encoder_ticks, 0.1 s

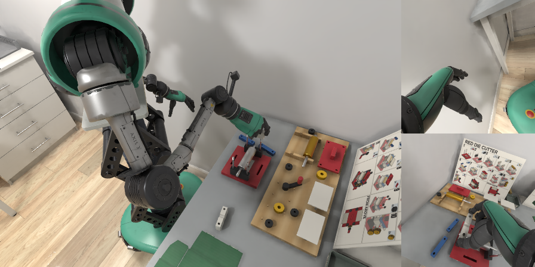R joints 4 39 -43 122 -9 -81 105, 401 -151 932, 27 27 -92, 71 -71 0, 44, tips 15 7 125, 15 86 125, 6 45 62, -10 42 56, -22 42 51. L joints -49 11 0 110 1 -23 10, 185 247 744, 0 0 -100, -100 0 0, 96, tips 15 12 123, 21 -106 124, 4 -106 125, -13 -107 122, -28 -104 102. Torso joints 412. Base. Camera 126 -722 1579, 10 69 -72, 97 -24 -9
2096,2489,1564,3441,1944,1127,3248,44,15,7,125,15,86,125,6,45,62,-10,42,56,-22,42,51,1485,2175,2048,3298,2063,1788,2159,96,15,12,123,21,-106,124,4,-106,125,-13,-107,122,-28,-104,102,412,0,0,2048

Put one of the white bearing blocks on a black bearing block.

2099,2486,1561,3439,1945,1120,3244,29,15,26,123,16,68,124,6,45,62,-11,42,56,-21,41,51,1485,2176,2048,3298,2064,1788,2159,96,15,12,123,21,-106,124,4,-106,125,-13,-107,122,-28,-104,102,412,0,0,2048
